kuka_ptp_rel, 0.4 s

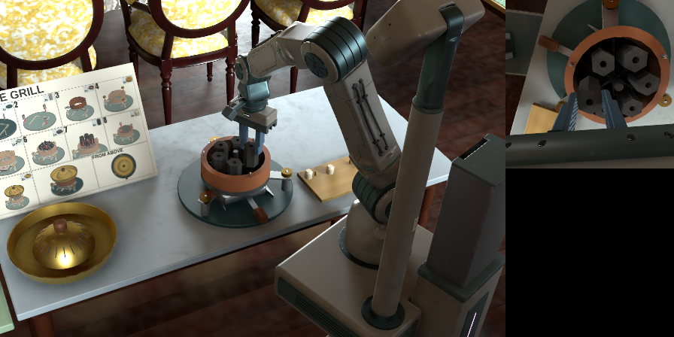R joints -67 20 -71 126 25 50 59, 428 37 161, 0 0 -100, 98 20 0, 31. Torso joints 481. Base. Camera -562 1066 1259, 53 -56 -63, -71 -71 3

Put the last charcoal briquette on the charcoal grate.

PTP_REL {A1 1.70, A2 1.08, A3 1.78, A4 0.80, A5 1.67, A6 -1.42, A7 -1.40}
GRIP(26.8)
